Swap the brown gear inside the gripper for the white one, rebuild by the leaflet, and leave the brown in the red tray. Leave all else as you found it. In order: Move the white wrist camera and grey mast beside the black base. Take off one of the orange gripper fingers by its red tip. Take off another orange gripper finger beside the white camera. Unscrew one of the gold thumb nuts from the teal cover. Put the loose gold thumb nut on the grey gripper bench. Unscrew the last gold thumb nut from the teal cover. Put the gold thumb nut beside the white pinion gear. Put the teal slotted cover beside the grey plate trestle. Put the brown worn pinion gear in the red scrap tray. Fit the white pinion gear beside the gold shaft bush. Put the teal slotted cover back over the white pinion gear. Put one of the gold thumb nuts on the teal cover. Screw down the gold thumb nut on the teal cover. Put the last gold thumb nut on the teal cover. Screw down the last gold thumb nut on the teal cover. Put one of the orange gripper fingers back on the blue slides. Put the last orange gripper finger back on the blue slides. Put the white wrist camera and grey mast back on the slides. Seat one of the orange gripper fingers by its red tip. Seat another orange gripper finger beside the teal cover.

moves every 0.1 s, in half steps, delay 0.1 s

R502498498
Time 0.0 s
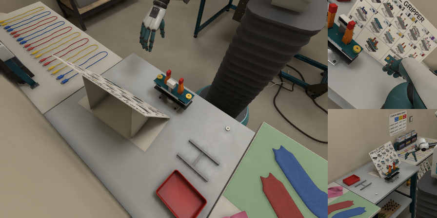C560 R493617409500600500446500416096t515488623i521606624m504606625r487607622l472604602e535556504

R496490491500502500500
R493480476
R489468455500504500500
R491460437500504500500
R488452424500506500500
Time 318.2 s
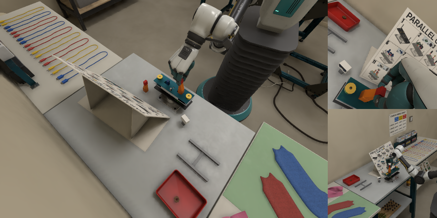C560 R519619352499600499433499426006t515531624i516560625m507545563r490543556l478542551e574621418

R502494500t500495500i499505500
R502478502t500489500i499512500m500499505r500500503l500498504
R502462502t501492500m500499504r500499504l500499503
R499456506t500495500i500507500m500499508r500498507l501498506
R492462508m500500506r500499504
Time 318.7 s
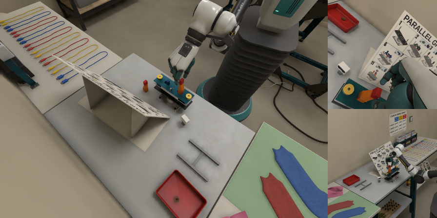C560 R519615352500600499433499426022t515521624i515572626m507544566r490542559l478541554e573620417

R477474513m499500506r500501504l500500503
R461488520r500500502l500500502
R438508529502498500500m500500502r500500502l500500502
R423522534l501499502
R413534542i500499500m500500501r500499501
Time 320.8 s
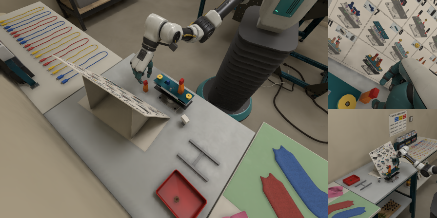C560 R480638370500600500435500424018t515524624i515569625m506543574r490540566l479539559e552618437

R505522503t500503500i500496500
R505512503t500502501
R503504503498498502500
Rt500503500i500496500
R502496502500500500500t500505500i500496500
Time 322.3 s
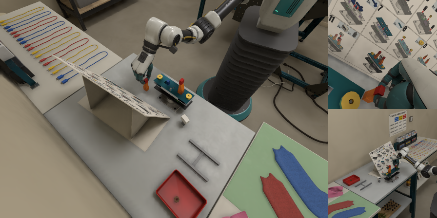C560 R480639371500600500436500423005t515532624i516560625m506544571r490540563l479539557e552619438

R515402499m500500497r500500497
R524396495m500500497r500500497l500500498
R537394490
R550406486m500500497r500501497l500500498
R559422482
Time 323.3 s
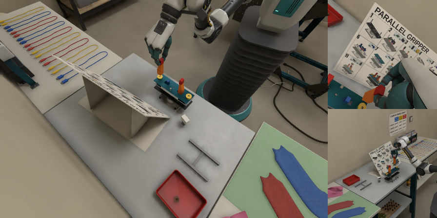C560 R500606365499600500435499424005t515532624i516560625m506544563r490541557l478541551e557611425

R533522491r500502499l500501500
R513518499
R504508501
hold
hold
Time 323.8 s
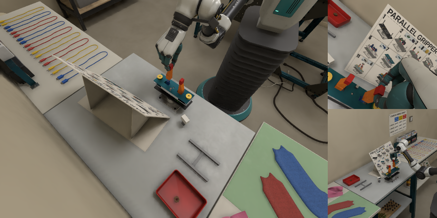C560 R508610363500600500435500424005t515532624i516560625m506545563r490543556l478542551e562617424

R504496501
R502500500
R500506500
R498510500
R500510500500500502500
R502510500
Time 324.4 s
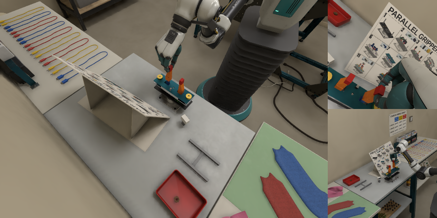C560 R507612363500600500435500424005t515532624i516560625m506545563r490543556l478542551e562617424

R502508500
R502508500
R504508501
R503508503
R503508503
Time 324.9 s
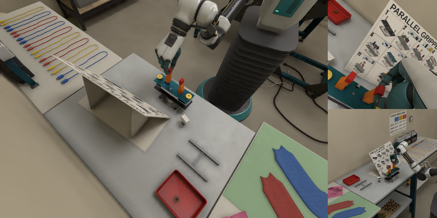C560 R507615363499600500435499424005t515532624i516560625m506545563r490543556l478542551e562619425

R502508502
R502508502
R502508502
R502508500
R502508498
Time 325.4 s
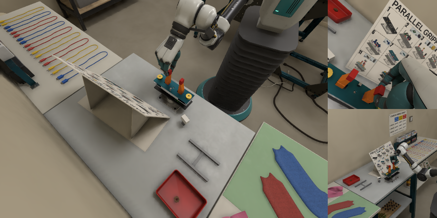C560 R507618363499600500435499424005t515532624i516560625m506545563r490543556l478542551e563621427

R502506498
R502504500
hold
hold
R500498502
R495498505
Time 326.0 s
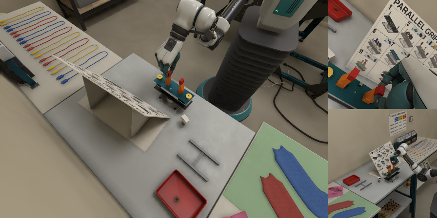C560 R507620363499600500435499424005t515532624i516560625m506545563r490543556l478542551e563622427

R494498507
R494498507
hold
R499498504t501510497i502490496
Rt500503499i500497499
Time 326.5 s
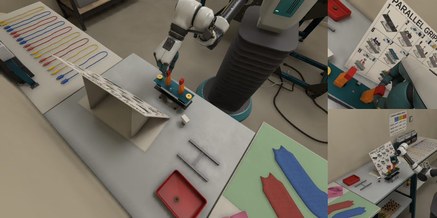C560 R506619364499600500435499424005t515532624i516560625m506545563r490543556l478542551e562622428

Rt500499500i500501500
Rt499497500i499503500
R503496503t500495500i500505500
R504480501t499489500i499512500m500499505r500498504l501498503
R506462499t500492500i500510500m500499504r500499503l500499503
R507448495m500499508r500498507l501498505
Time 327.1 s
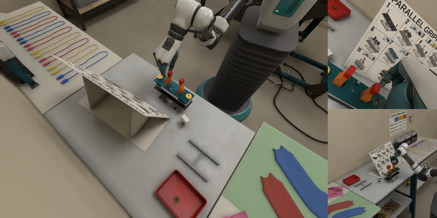C560 R505619364499600500435499424014t515526624i515566625m506545564r490543556l478542551e562622428

R510446490500502500500i500501500m500500506r500499504l500499503
R516452475500504500500m500500506r500500504
R524462456500506500500r500500502l500500502
R535478434500508500500r500500502
R544490420500512500500i500501500m500500501r500500502
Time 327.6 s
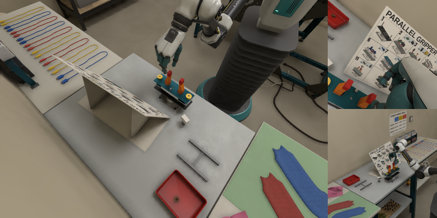C560 R508609359499600500433499425022t515521624i515572625m506544573r490541563l478540556e564614420

R548510410500514500500r500500502l500500502
R546528410500516500500
R544546409500516500500r500499501
R543556415500516500500l501499501
R538572429500514502500
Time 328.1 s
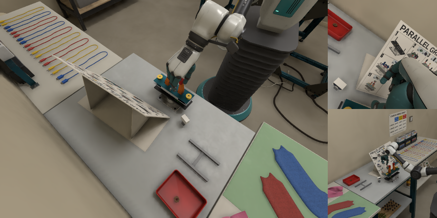C560 R518613339500600500425501434023t515521624i515573625m506544574r490541566l478540559e577607408

R531584443500514502500
R523592462500512500500
R516584475498510500500
R509568488498508500500
R507552495
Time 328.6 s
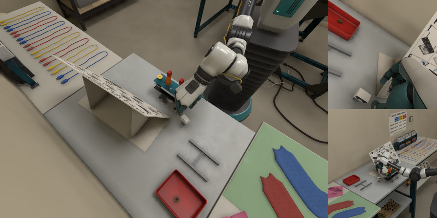C560 R524633325501600501419501442023t515521624i515573625m506544574r490540566l479539560e584607405

R504526501500502502500
hold
hold
hold
hold
R506508501500502500500t500502500i500497500
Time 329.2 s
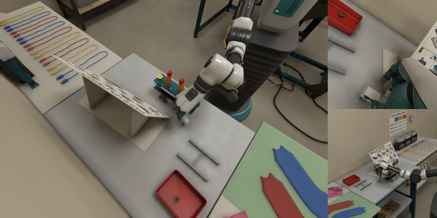C560 R525640325500600500417500444023t515521624i515573625m506544574r490540566l479539560e585610405

R508518502t501507499i501492499m500500498r500500498l500501498
R508526502t500502500i500497500m500500501r500500499l500501500
R504524501t500507499i500493499m500500499r500500498l500501499
R502522500t499497501i499503501m500500501r500500501l500500501
R502518500t500502501i500497501m500500501
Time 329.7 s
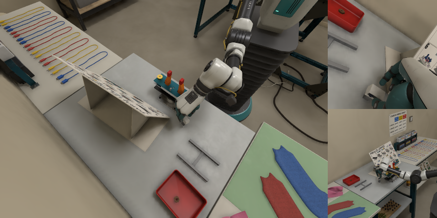C560 R525645325500600501417500444016t516525624i515568625m506543574r490540565l479540559e586612406

R502510500t500502501i500497501
R502502500t500504500i500494500
Rt500505500i501492500
R502496502t500505500i501493500
Ri501493500
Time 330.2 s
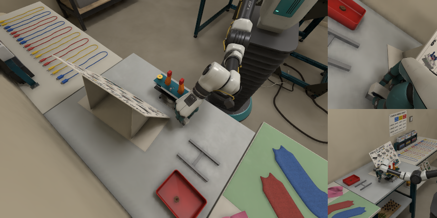C560 R525648324500600500417500444010t515528624i515563626m507543574r490540566l478539560e586612406

Rt500505499i500494498m500500499
Rt500510497i501489496m500500497r500500497l501500498
Rt501515495i502485494
Rm500500497r500500497l501500497
Rt502517495i503484495m500500497r500500497l501500497
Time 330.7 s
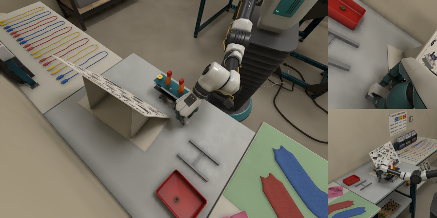C560 R525648324500600500417500444007t515529625i516560626m507544572r490540564l479539558e586612406

R504486501t502516496m500500497r500500497
R504472501m500500497r500500497l500500498
R503450503498498500500i502484494m500500497r500500497l500500498
R503432507498496500500
R499414514500492500500m500500497r500501497l500501498
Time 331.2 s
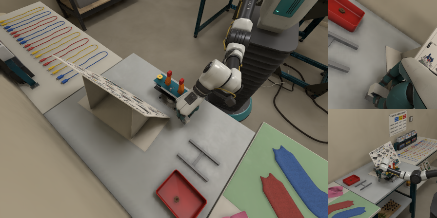C560 R525644324500600500417500444007t515530625i516560626m507544568r490540560l479540554e586611406

R491400521500488500500
R484394533500486500500m500500497l500501498
R481394547500486500500
R477402558500484500500m500501498r499501499l500501499
R471412567502484500500
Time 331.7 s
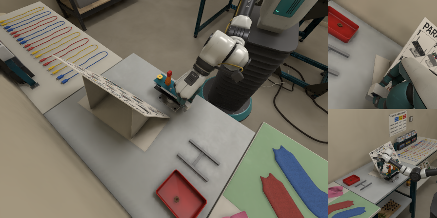C560 R522622330500600500422500437007t515530625i516559626m507544564r490541557l479541552e582608406

R464432572502484500500
R464454572500486500500r500502499
R467480568500488500500
R473506558500492500500
R478526544500494500500
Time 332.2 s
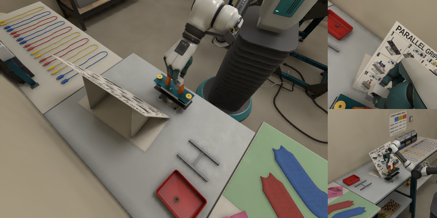C560 R514608347500600500431500428007t515530625i516559626m507545563r490543556l478542551e571609412

R485544531500494498500
R491548521
R500542510
R503526503500498500500
R504512501
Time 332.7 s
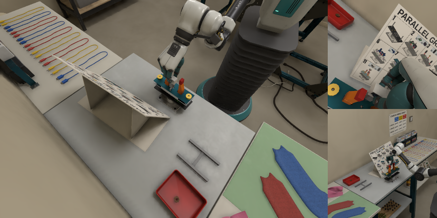C560 R510618354501600500434500425007t515530625i516559626m507545563r490543556l478542551e567617419

hold
hold
hold
hold
R503496505499500504500
R501498506497500505500
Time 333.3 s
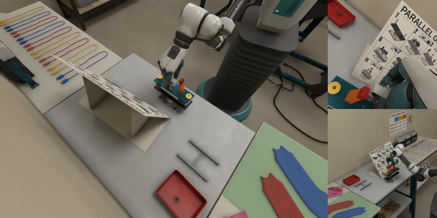C560 R510620354501600500434500425007t515530625i516559626m507545563r490543556l478542551e568618420

R501500506
R501502504
R502504502
R503506503
R503508503
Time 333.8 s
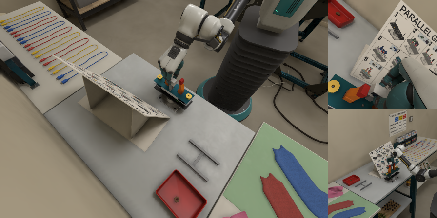C560 R510621354498600498434498425007t515530625i516559626m507545563r490543556l478542551e568621422

R502496500
R502496500500500500500
R502496500
hold
hold
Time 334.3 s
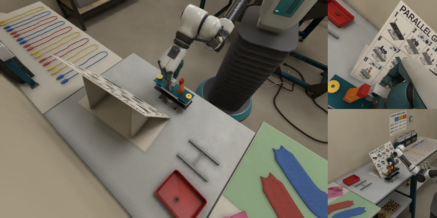C560 R510621354498600498434497425007t515530625i516559626m507545563r490543556l478542551e568621422

hold
R502490500
R502486500
R502484500
R504490501
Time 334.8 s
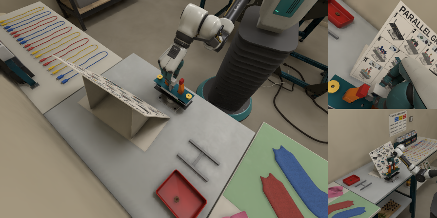C560 R510620354498600498434497425007t515530625i516559626m507545563r490543556l478542551e568620422

hold
Rt502517495i502486495
hold
R502498500
R502500498
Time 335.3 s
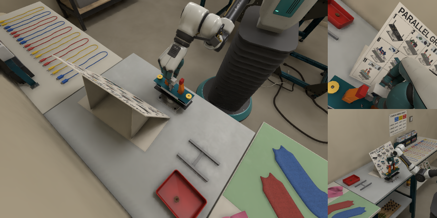C560 R510619354498600498434497425007t515530625i516559626m507545563r490543556l478542551e568620421

R503504497
R504504499
R504506501
R504506501
R504508501
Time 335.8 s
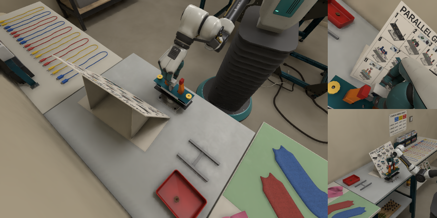C560 R510621354498600498434497425007t515530625i516560626m507545563r490543556l478542551e568621421

R502496500
hold
hold
hold
hold
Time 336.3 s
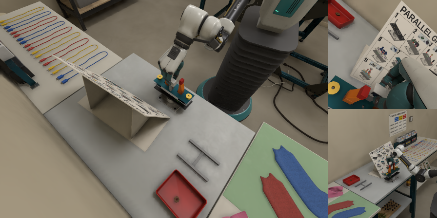C560 R510621354498600498434497425007t515530625i515560626m507545563r490543556l478542551e568620421

hold
R503490503
R503482503
R504482501
hold
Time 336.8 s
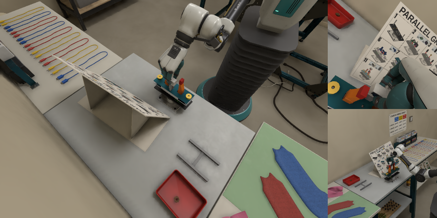C560 R510620354498600498434497425007t515530625i515560626m507545563r490543556l478542551e568620421

hold
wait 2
R502498502
R499502504500500502500
R499506504
R502506502
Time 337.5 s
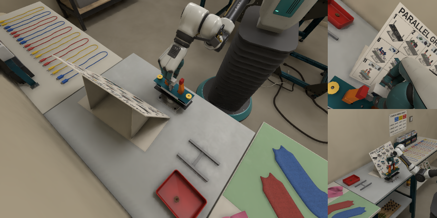C560 R509620354498600498434497425007t515530625i515560626m507545563r490543556l478542551e568620421

R503506503
R503508503
R502508502
R502508502
R502506500
